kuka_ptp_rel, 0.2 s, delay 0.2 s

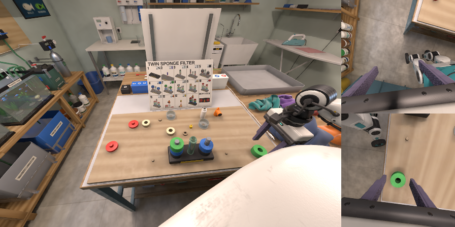R joints 112 130 -109 127 -102 97 -68, 181 -513 926, 0 1 -100, 92 -39 0, 74. L joints 28 101 9 137 -54 106 -129, 231 335 1129, 0 0 -100, 0 -100 0, 128. Torso joints 403. Base. Head -29 44. Camera 142 -40 1376, 63 -34 -70, -48 -88 0

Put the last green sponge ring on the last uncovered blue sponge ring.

L: PTP_REL {A1 0.05, A2 -0.01, A3 0.00, A4 0.02, A5 0.03, A6 0.02, A7 0.03}
